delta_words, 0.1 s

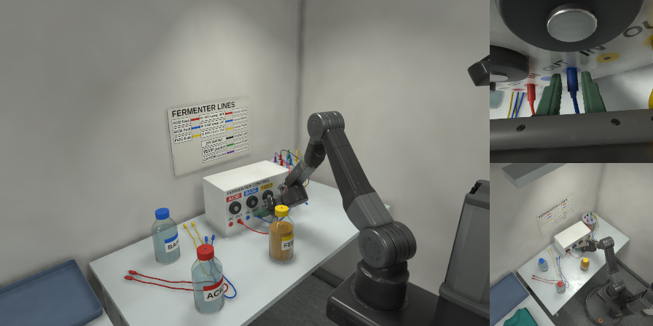R 46 705 1242, -78 57 28, 63 64 45, 23. Base. Camera 1537, -1 33 94, 100 3 0

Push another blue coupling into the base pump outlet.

R right 1 up 1 tipaway 0 B500500500
